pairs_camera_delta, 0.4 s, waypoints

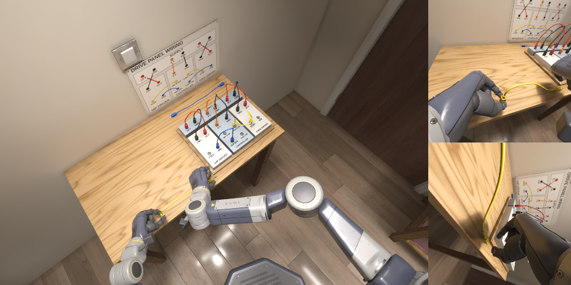R -18 139 951, 53 -3 85, -64 -67 37, 10, tips 15 29 124, 15 65 126, 7 43 74, -10 40 66, -22 39 60. L -191 265 890, 54 -3 84, 62 69 -38, 0, tips 15 -36 125, 16 -59 126, 6 -44 63, -10 -43 56, -22 -41 52. Base. Camera 957, -3 -45 -89

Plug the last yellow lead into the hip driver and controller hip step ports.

R: position x=-2 y=+13 z=+27 rotation rx=+0.3 ry=-0.8 rz=-1.5 grip=-4 thumb thumb_x=+0 thumb_y=+5 thumb_z=+0 index index_x=+0 index_y=-5 index_z=+0 middle middle_x=+0 middle_y=+0 middle_z=+0 ring ring_x=+0 ring_y=+0 ring_z=+0 little little_x=+0 little_y=+0 little_z=+0 | L: position x=+0 y=+0 z=+0 grip=-1 thumb thumb_x=+1 thumb_y=-8 thumb_z=-2 index index_x=+1 index_y=+8 index_z=-2 middle middle_x=+0 middle_y=+0 middle_z=+0 ring ring_x=+0 ring_y=+0 ring_z=-1 little little_x=+1 little_y=+0 little_z=+0 | base forward=+0 left=+0 turn_left=+0.0
